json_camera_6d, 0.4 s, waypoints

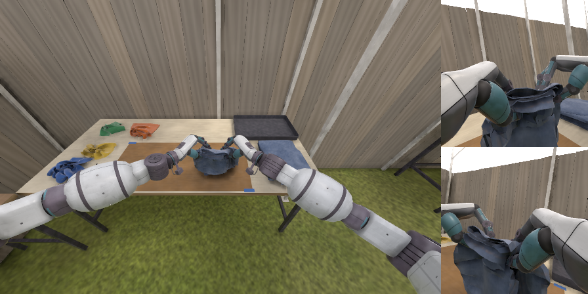R 24 13 737, -65 21 73, -18 -98 13, 7, tips 20 36 154, 32 61 154, 6 65 155. L -69 11 739, 64 21 74, -18 98 -12, 8, tips 21 -36 154, 31 -64 155, 6 -65 155. Base. Head 0 42. Camera 1551, 0 -74 -67
{"right": {"position": [0.024, 0.013, 0.737], "rotation": [-0.743, 0.050, -0.668, -0.179, -0.976, 0.127], "gripper": 0.007, "thumb": [0.020, 0.036, 0.154], "index": [0.032, 0.061, 0.154], "middle": [0.006, 0.065, 0.155]}, "left": {"position": [-0.069, 0.011, 0.739], "rotation": [0.744, 0.054, -0.666, -0.178, 0.977, -0.120], "gripper": 0.008, "thumb": [0.021, -0.036, 0.154], "index": [0.031, -0.064, 0.155], "middle": [0.006, -0.065, 0.155]}, "base": [0.000, 0.000, 0.000], "head": [-0.001, 0.732]}

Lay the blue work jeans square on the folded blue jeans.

{"right": {"position": [0.024, -0.038, 0.732], "rotation": [-0.743, 0.005, -0.669, -0.186, -0.962, 0.199], "gripper": 0.000, "thumb": [0.024, 0.070, 0.143], "index": [0.029, 0.043, 0.146], "middle": [0.007, 0.054, 0.150]}, "left": {"position": [-0.070, -0.038, 0.733], "rotation": [0.746, 0.001, -0.666, -0.179, 0.963, -0.199], "gripper": 0.000, "thumb": [0.024, -0.067, 0.144], "index": [0.028, -0.048, 0.147], "middle": [0.007, -0.055, 0.150]}, "base": [0.000, 0.000, 0.000], "head": [-0.001, 0.731]}
